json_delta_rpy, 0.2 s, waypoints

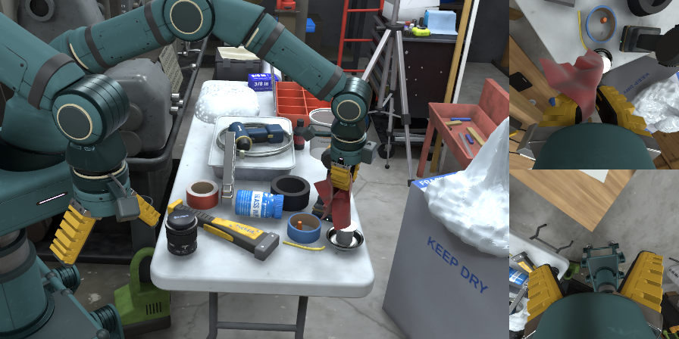R 571 17 325, 0 0 -100, 0 -100 0, 87. L 578 565 211, -4 17 -99, -25 95 17, 0. Camera 1095 -239 772, -60 62 -51, 70 72 4

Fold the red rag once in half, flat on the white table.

{"right": {"position": {"x": 0.0, "y": -0.1, "z": 0.0}}, "left": {"position": {"x": 0.0, "y": 0.0, "z": -0.1}}}
